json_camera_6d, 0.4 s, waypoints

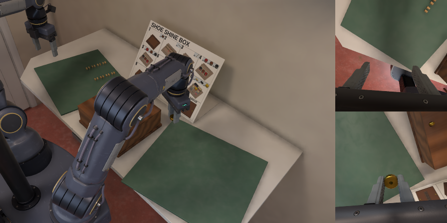R 22 18 1039, -5 70 71, -49 -64 60, 24. L -502 -255 1210, -6 70 71, 89 35 -28, 80. Base. Camera 1825, 5 -70 -71
{"right": {"position": [0.022, 0.018, 1.039], "rotation": [-0.872, 0.317, -0.374, -0.488, -0.637, 0.597], "gripper": 0.024}, "left": {"position": [-0.502, -0.255, 1.210], "rotation": [0.444, -0.617, 0.650, 0.894, 0.352, -0.278], "gripper": 0.080}, "base": [0.000, 0.000, 0.000]}

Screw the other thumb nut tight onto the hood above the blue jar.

{"right": {"position": [-0.052, -0.001, 1.050], "rotation": [-0.491, 0.603, -0.629, -0.869, -0.384, 0.311], "gripper": 0.000}, "left": {"position": [-0.502, -0.255, 1.210], "rotation": [0.444, -0.617, 0.649, 0.894, 0.351, -0.278], "gripper": 0.080}, "base": [0.000, 0.000, 0.000]}
